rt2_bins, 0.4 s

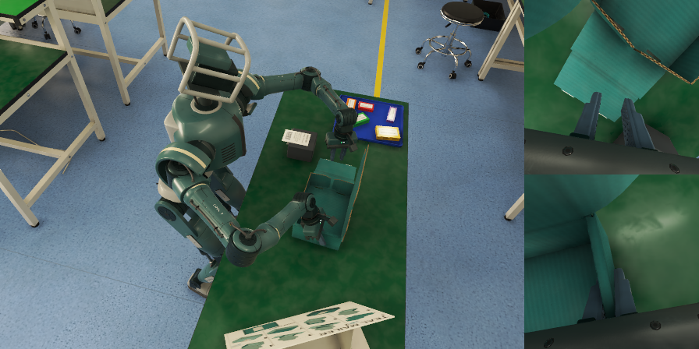R 510 -109 33, 45 1 -89, 3 -100 0, 8. L 465 229 120, 1 0 -100, -90 -44 -1, 27. Base. Camera 529 -868 1215, -21 62 -76, 93 35 3

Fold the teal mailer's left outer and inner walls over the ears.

0 128 128 128 128 128 128 244 126 174 112 128 129 237 231 128 128 128
